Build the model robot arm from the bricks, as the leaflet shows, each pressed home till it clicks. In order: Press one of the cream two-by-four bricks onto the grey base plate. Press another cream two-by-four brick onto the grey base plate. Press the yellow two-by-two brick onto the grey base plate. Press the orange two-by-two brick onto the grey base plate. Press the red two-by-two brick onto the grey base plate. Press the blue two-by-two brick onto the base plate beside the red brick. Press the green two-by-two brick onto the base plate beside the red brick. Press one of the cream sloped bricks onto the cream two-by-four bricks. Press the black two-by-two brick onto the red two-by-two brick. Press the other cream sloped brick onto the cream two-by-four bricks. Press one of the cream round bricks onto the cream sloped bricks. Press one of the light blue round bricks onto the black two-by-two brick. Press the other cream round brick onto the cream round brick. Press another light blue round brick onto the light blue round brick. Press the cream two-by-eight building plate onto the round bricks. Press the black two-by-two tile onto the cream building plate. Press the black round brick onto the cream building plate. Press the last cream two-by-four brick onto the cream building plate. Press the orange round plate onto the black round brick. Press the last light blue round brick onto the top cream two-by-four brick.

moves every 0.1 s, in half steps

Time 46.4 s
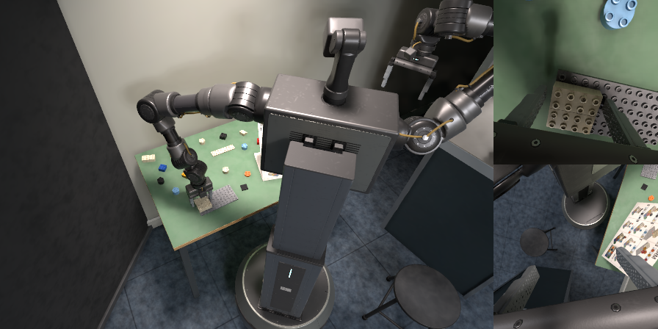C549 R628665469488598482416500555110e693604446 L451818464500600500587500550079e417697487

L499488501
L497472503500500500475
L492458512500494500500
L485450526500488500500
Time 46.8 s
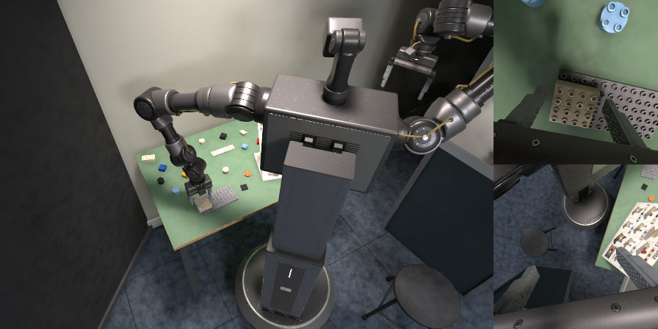C549 R628665469488598482416500555110e693604446 L451813465500600500586500551075e415692486

L469462556500480500500
L456482579500470500500
L450494592500464500500
L447496595500464500500
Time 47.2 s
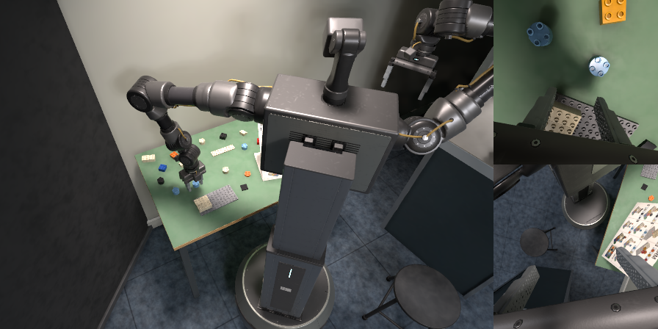C549 R628665469488598482416500555110e693604446 L442808480500600500574500567054e412681485

L446498597500464500500
L449500591500464500500
L455502578499468501500
L464506564499476501500
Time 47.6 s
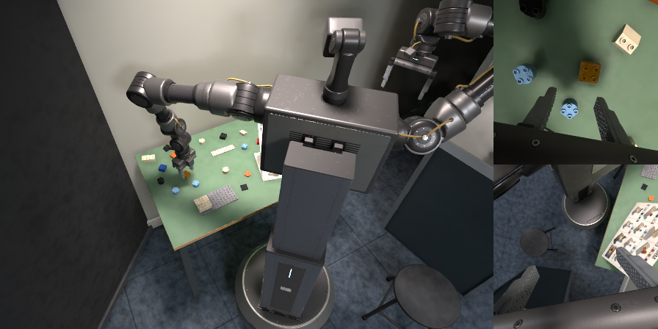C549 R628665469488598482416500555110e693604446 L431807499500600500555500584054e412679487

L480514541500486500500
L491518519500494500500
L497514506
hold
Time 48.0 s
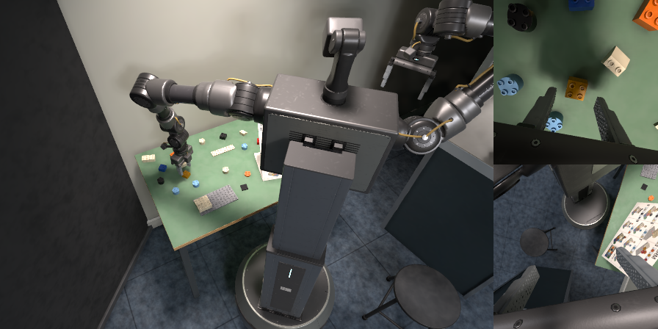C549 R628665469488598482416500555110e693604446 L428810505500600500549500587054e414682489

hold
hold
L500508500
L501518499
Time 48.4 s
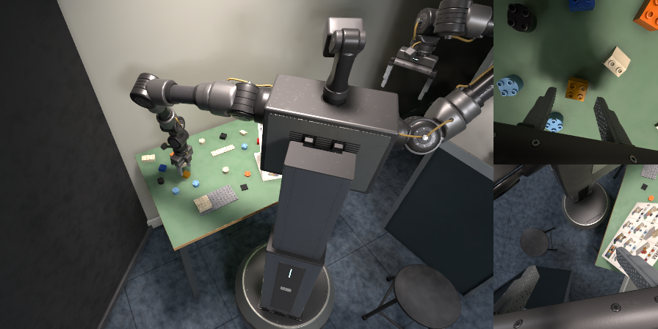C549 R628665469488598482416500555110e693604446 L428811504500600500549500587054e414682489

L501532499
L500540500
L500534500
L500522500e509514511
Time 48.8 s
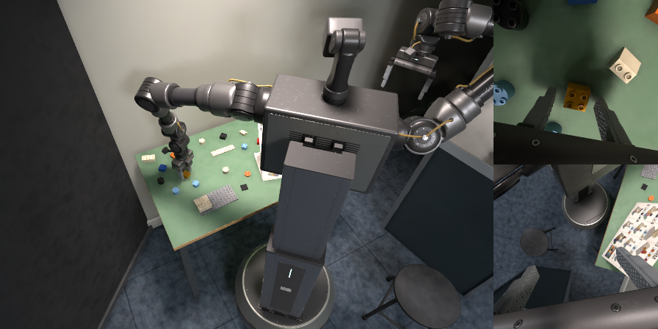C549 R628665469488598482416500555110e693604446 L428818504500600500549500587054e416688492

L500510500e506506511
hold
hold
L500500500500500500460
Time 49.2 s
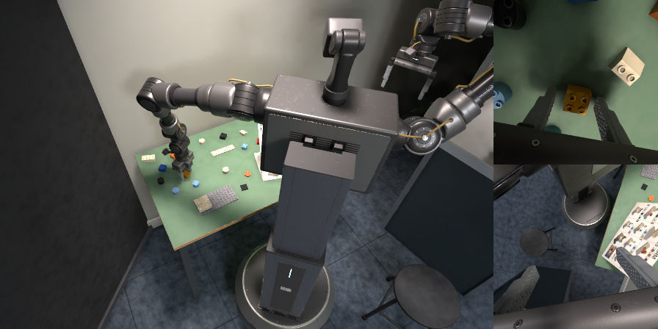C549 R628665469488598482416500555110e693604446 L428820504500600500549500587054e417689493

L500500500500500500460
L500500500500500500460
L500500500500500500460
L500500500500500500469
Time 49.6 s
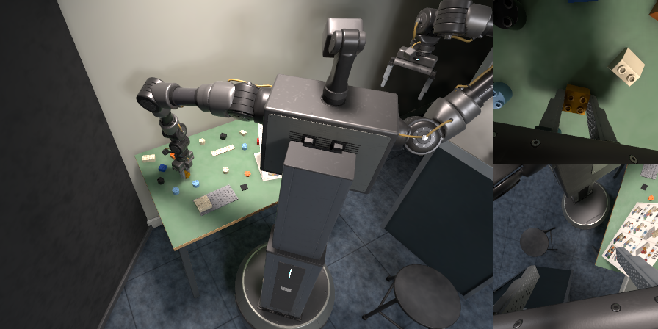C549 R628665469488598482416500555110e693604446 L428820504500600500549500587030e417689493

hold
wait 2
L500488500
L503474500
L508456494500494500500
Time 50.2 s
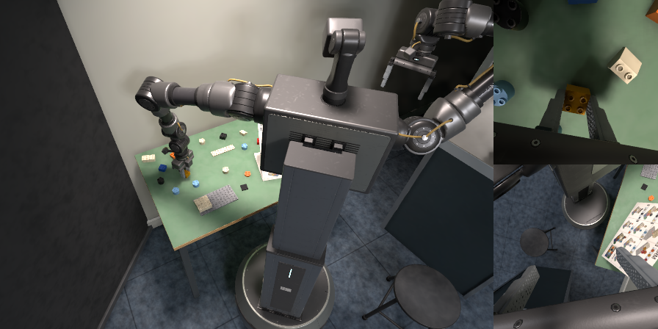C549 R628665469488598482416500555110e693604446 L428817504500600500549500587030e416687492

L519446482500488500500
L536454460500474500500
L556472443500462500500
L567488431500454500500
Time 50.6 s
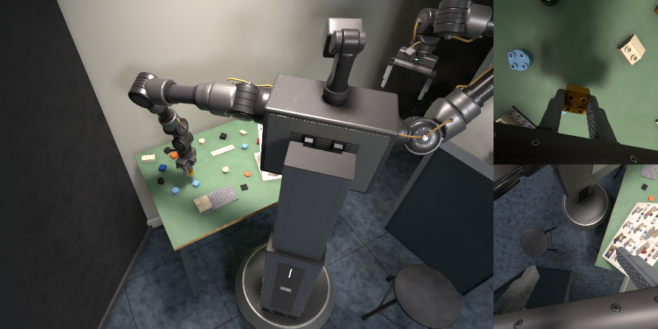C549 R628665469488598482416500555110e693604446 L436808497500600500533500594030e413680488

L571496427500450500500
L574498424500448500500
L576498421499450499500
L573498421500450497500
